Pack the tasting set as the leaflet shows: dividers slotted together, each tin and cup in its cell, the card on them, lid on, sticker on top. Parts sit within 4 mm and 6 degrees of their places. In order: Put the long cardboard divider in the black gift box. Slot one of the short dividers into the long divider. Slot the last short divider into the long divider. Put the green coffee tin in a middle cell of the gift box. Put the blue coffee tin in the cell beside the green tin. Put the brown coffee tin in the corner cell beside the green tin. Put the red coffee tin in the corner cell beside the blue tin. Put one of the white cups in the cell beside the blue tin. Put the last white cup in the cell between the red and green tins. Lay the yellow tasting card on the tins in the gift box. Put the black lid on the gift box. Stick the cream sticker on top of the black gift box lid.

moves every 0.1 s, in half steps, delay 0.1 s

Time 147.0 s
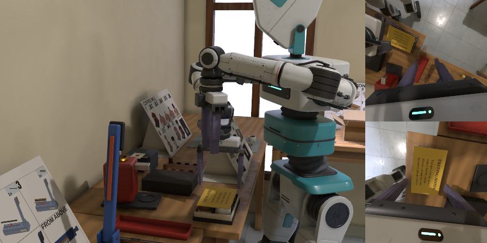C514 R532644611499600500403499525126e516556682 L522597559500600501533501406058e588542529

R433494556493500490460 L481542591508474502500
R427498562491500488460 L480544597508472502500e461506524
R428500564491500488460 L478544599510470501500
R425500562493500490500 L480544599510470501500
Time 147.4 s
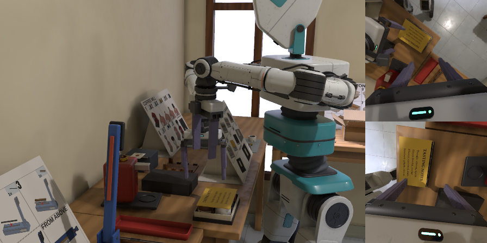C514 R518642622506600495403507525126e511557698 L517606578499600505550505414094e580544534

R427498562493500490500 L482546597510470501500
R427496562493500490460 L480546597510470501500
R428498564493500488474 L480548599508470502500
R426500564491500488500 L478548599508472502500
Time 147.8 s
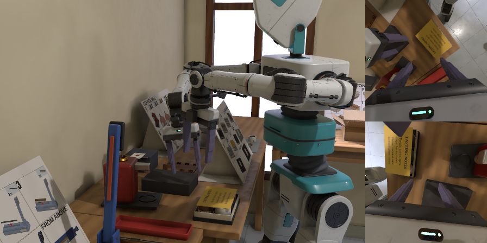C514 R502641636514598489404517524086e511560714 L513616600496599511569511428095e570548542

R424500564491500490500 L476548598510472501500
R426502564493500490500 L477548595510470503500e461522552
R427500562493500490500 L481550595510470503500e461520558
R429500560493500490500 L480548597510470501500
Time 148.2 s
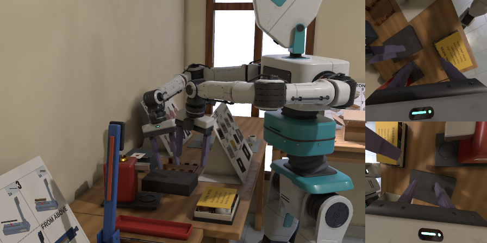C514 R485641650523596483406527523060e511563722 L508627623493598516583515446095e560554553

R435502556493500490500 L480546597508470502500
R456514537496500494500 L479544595508472502500
R479524517 L481542587508474504500
R492518504 L485542559506482504500
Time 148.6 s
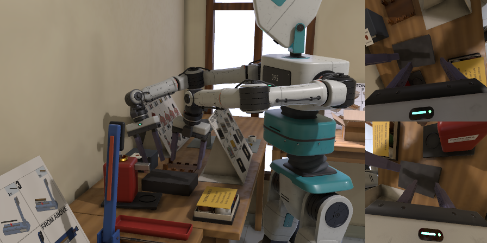C514 R472643662530593478409535521060e511567719 L503637645488597520593518467095e552560569

L492536529504492502500
L496522508
R500500498500500500500
hold
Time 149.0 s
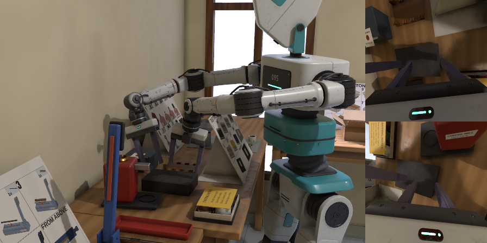C514 R471645662530593478408534521060e511568718 L501645653485596522595520476095e550565576

R500500500
hold
hold
L500500500500498500500
R500502500 L500502500
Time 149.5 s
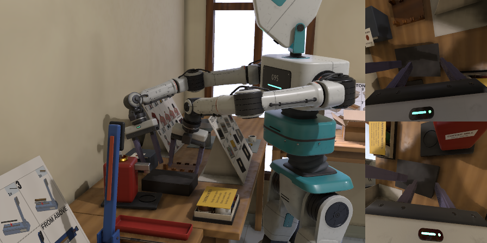C514 R471645662530593478408534521060e511568718 L501645653485596522595520476095e550565575

R500516498 L498516498
R500532496 L498530496
R498536498 L500534496
R498532500 L500532498
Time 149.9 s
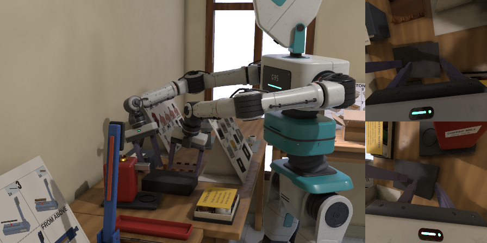C514 R471649662530593478408534521060e512570716 L501649653485596522595520477095e550566576

R500526500 L500526500
R502520498 L500522500
R504512498 L496512500
R506504498 L494504500
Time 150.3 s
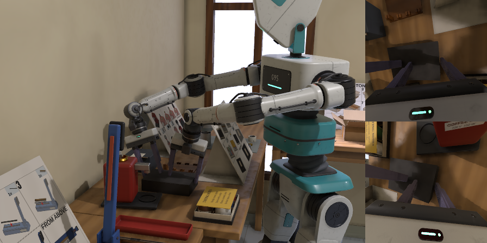C514 R471655662530593478409534521060e512573714 L501654652485596522595520476095e551570576

R506500500 L492500502
R508500500 L492500504
R510500495 L490498505
R512500495 L488498503
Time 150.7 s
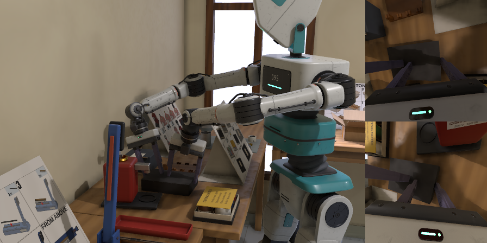C514 R472655662529593478408533522061e512573716 L500655653486597522595519476096e550570578

R514500495
hold
R512500493498498496500
hold
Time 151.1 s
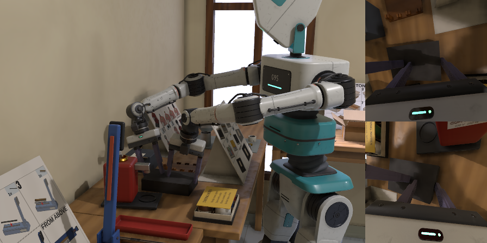C514 R472655662528594478408532522061e512573718 L500655653487597522595518476096e550570578

R512496493 L488492501
R512474493 L488470501
R514450493 L488446499500500506500
R519436487498502496500 L493430490500504506500
R527432476498508494500 L501426476502508504500
